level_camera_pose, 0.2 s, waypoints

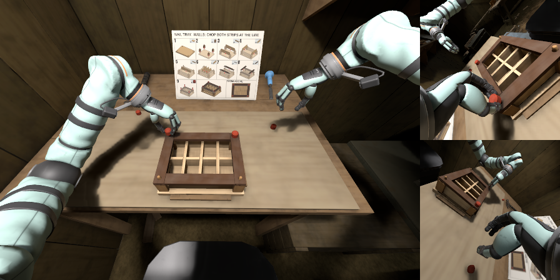R 243 279 359, 0 100 0, -98 0 18, 32, tips 12 17 104, 20 62 105, 6 61 105. L -134 342 320, 0 100 -1, -100 0 1, 15, tips 13 -23 104, 20 -50 106, 6 -51 105. Base. Head 1 42. Camera 461, 0 77 63, 100 0 0
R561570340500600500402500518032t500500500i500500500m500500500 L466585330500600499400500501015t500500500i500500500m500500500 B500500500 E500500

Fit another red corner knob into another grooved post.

Rt501499500i500501500 L467586330500600499400500501000t502489497i499507497m500504499
